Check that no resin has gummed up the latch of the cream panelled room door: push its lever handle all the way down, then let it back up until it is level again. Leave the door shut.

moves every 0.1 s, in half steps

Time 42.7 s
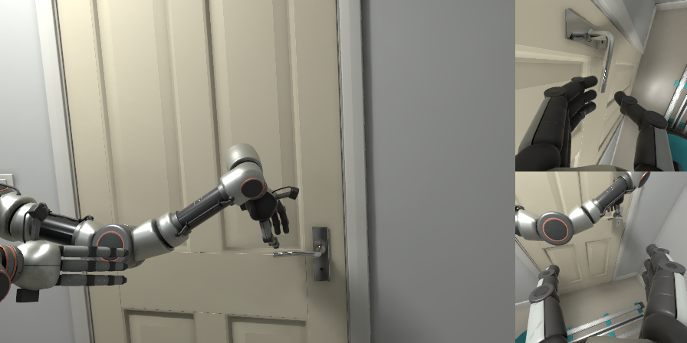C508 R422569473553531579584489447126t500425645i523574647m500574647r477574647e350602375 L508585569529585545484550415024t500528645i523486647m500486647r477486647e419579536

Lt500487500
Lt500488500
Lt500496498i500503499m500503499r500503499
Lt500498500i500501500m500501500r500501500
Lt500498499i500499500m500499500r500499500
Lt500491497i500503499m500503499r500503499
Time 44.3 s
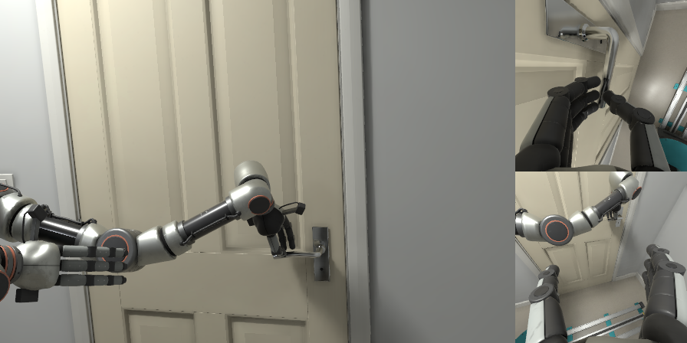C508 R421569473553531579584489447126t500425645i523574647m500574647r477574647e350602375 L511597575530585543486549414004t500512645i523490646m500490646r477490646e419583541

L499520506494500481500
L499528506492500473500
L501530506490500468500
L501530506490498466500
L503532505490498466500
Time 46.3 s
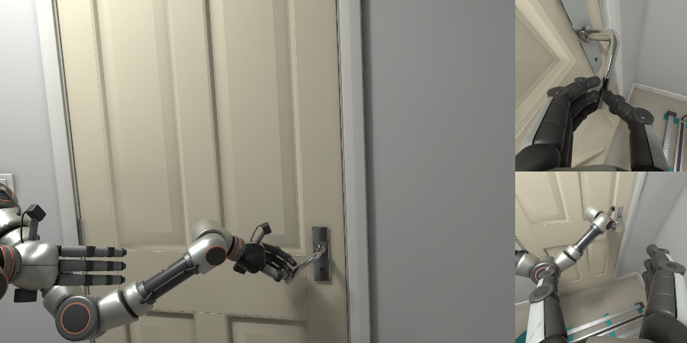C508 R421569473553531579584489447126t500425645i523574647m500574647r477574647e350602375 L513612574580553529514530406003t500511645i523490646m500490646r477490647e395619534

L503494510507500523500
L499486510508500529500
L497480508510500532500r500499500
L497476508510498532500
L499474508510498532500t500499499
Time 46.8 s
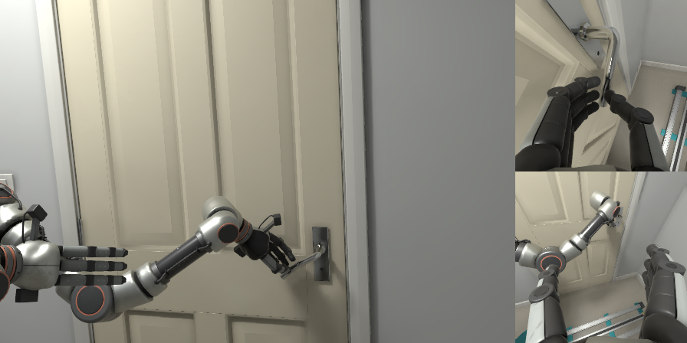C508 R421569473553531579584489447126t500425645i523574647m500574647r477574647e350602375 L512607575563570534505540408006t500514647i523490646m500490646r477491647e404609535

L501476506510500534500
L501476504510500534500t500497498
L503474505510500532500
L504474503510500532500t500496498
L504474501510498532500
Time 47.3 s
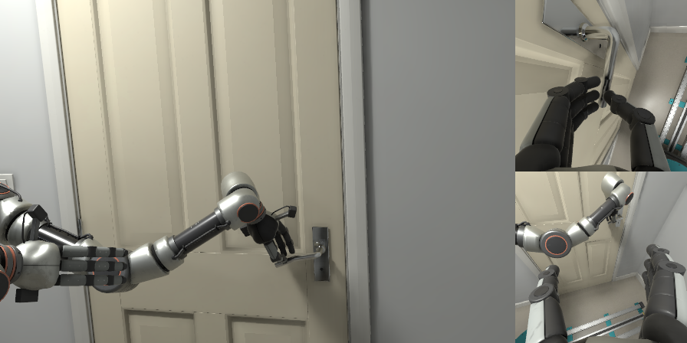C508 R421569473553531579584489447126t500425645i523574647m500574647r477574647e350602375 L511600575540582540491547412005t500513645i523490646m500490646r477490647e415593538

L506478501508498527500
L506482501505500521500t500497499
L500482500502500512500t500497499
L497482495501500504500
L495482493
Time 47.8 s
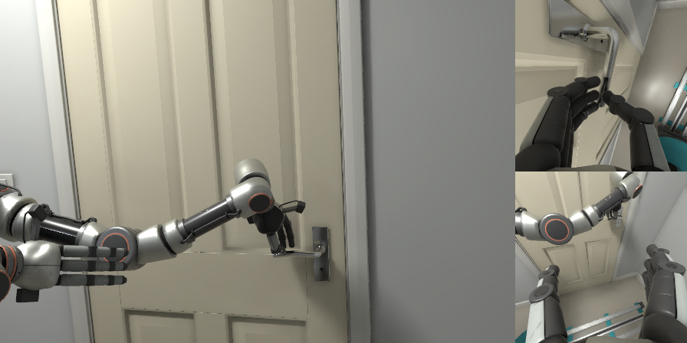C508 R422569473553531579584489447126t500425645i523574647m500574647r477574647e350602375 L511595574528585544485549414002t500510644i523490646m500490646r477490647e420581540

L493480491t500499500
L495486491t500501501
Lt500502501
L500500500
hold
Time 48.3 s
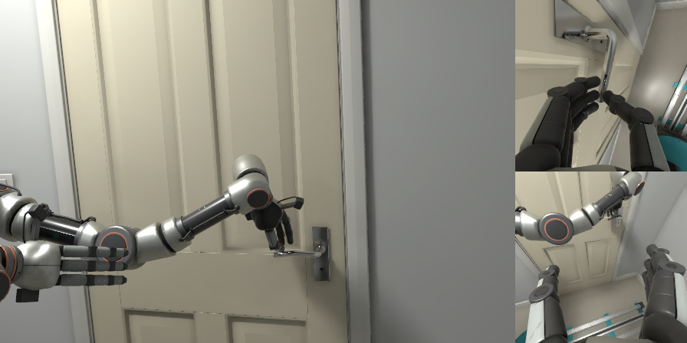C508 R422569473553531579584489447126t500425645i523574647m500574647r477574647e350602375 L510593573528585544485549414003t500511645i523490646m500490646r477490647e419581539

L500498500t500504500i500497500m500497500r500497500
L495494489t500509500i500492500m500492500r500492500
L491488479t500514500i500487500m500487500r500486500
L486482468t500517500i500484500m500484500r500485500
L483478459t500519500i500482500m500482500r500481500
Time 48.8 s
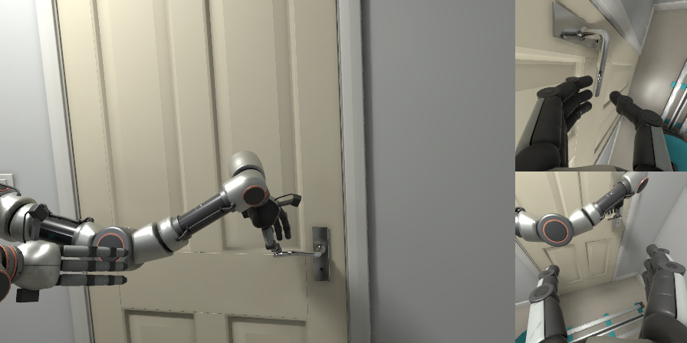C508 R422569473553531579584489447126t500425645i523574647m500574647r477574647e350602375 L508590568529585544485549414030t500525645i523476646m500476646r477477647e419580537

L484476453t500520500i500481500m500481500r500481500
L484476453t500521500i500480500m500480500r500480500
L482478453t500521500i500480500m500480500r500480500
L482480455t500521500i500480500m500480500r500480500
L482482453t500519500i500482500m500482500r500481500
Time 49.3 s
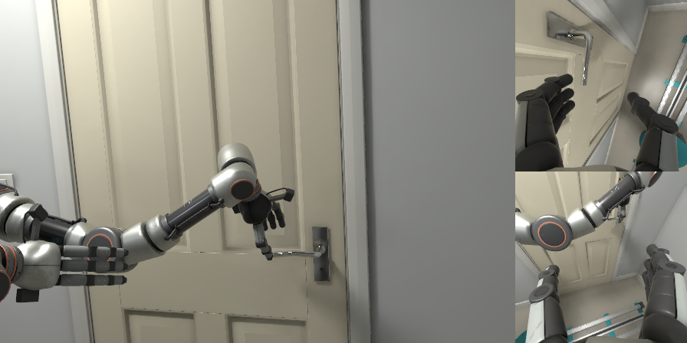C508 R422569473553531579584489447126t500425645i523574647m500574647r477574647e350602375 L503584555529585544485549414087t500553646i523448647m500448647r477448647e416579529

L484482453t500521500i500482500m500482500r500485500
L485486460t500521499i500481499m500481499r500483499
L488490466t500514500i500486500m500486500r500490500
L491494477i500493500m500493500r500492500
L496498485t500503499r500496499
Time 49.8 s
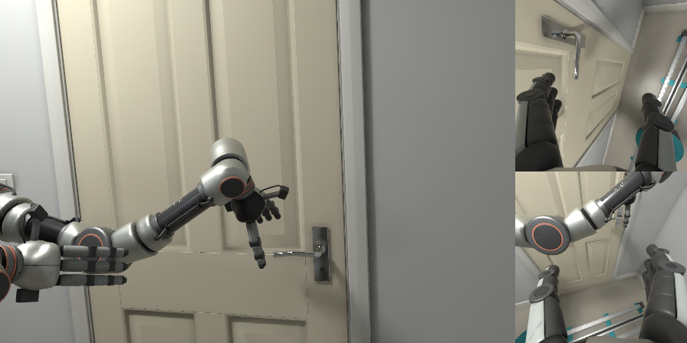C508 R422569473553531579584489447126t500425645i523574647m500574647r477574647e350602375 L500581545529585544485549414126t500575646i523426647m500426647r477428647e414577524

L499500494
hold
L500500500r500499500
Lt500501500
hold
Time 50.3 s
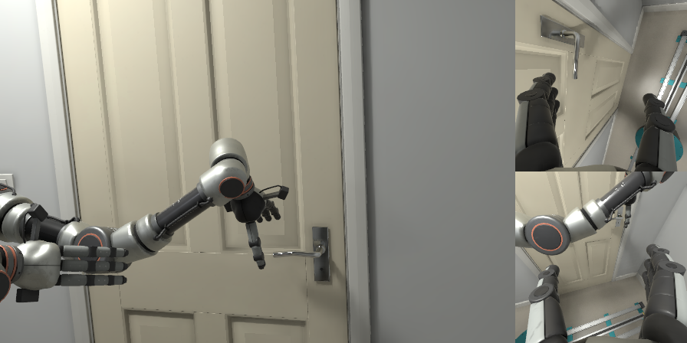C508 R422569473553531579584489447126t500425645i523574647m500574647r477574647e350602375 L500581545528585544485549414126t500576645i523426647m500426647r477426646e414577523

hold
hold
hold
hold
hold
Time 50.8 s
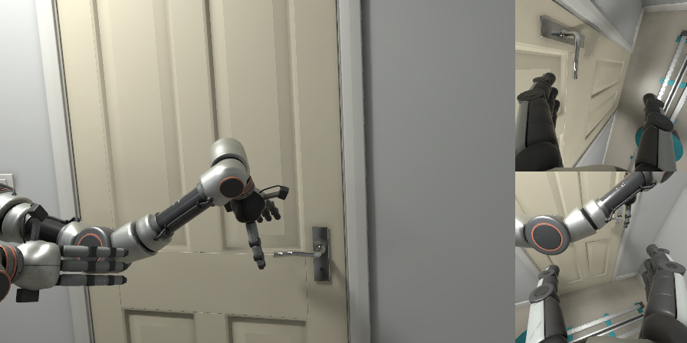C508 R422569473553531579584489447126t500425645i523574647m500574647r477574647e350602375 L500581545528585544485549414126t500576645i523426647m500426647r477426647e414577523

done
